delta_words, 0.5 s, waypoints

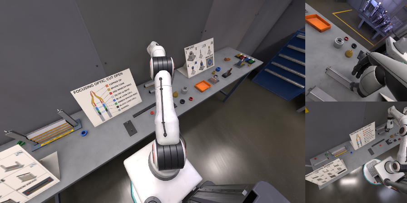R 69 686 753, -11 98 15, 52 18 -84, 25, tips 21 43 177, 34 90 178, 9 89 178, -14 57 94, -30 55 84. Base. Head -34 52. Camera 778, 0 79 61, 100 0 0

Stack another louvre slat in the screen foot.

R right 1 down 31 away 6 tipaway 1 cw 1 close 1t500500500m500500500r500500500l500500500 B500500500
